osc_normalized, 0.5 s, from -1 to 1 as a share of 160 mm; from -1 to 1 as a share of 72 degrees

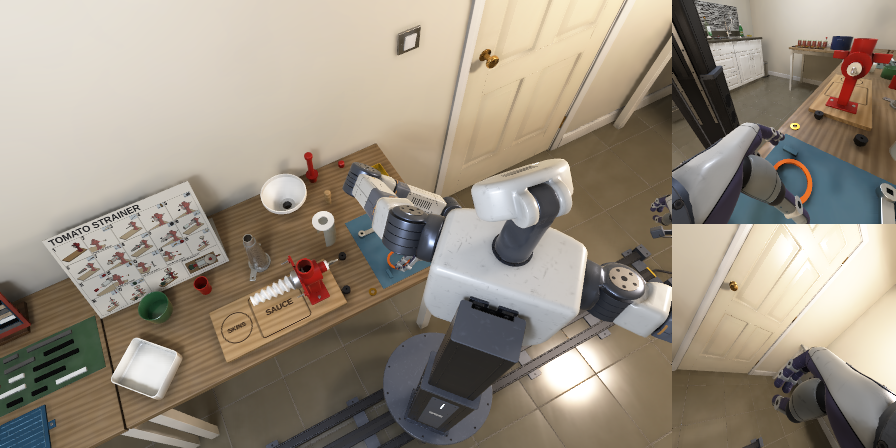R 476 -397 1124, 37 8 -93, 91 19 38, 8, tips 15 35 125, 23 59 125, 6 59 125, -10 40 66, -22 39 60. L 248 264 865, -11 59 -80, 99 13 -3, 96, tips 15 12 123, 24 -106 124, 7 -106 125, -10 -40 66, -21 -39 59. Base. Camera -451 121 2270, 45 25 -86, 37 -93 -7

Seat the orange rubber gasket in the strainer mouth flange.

[0.000, 0.000, 0.000, 0.000, 0.000, 0.000, 0.82, 0.000, 0.000, 0.000, 0.000, 0.000, 0.000, 0.000, 0.000, 0.000, 0.000, 0.000, 0.000, 0.000, 0.000, 0.000, 0.000, 0.000, 0.000, 0.000, 0.000, 0.000, -0.49, 0.000, 0.000, 0.000, -0.046, -0.001, 0.000, -0.006, 0.394, -0.297, 0.000, 0.000, 0.000, 0.000, 0.000, 0.000, 0.000, 0.000, 0.000]
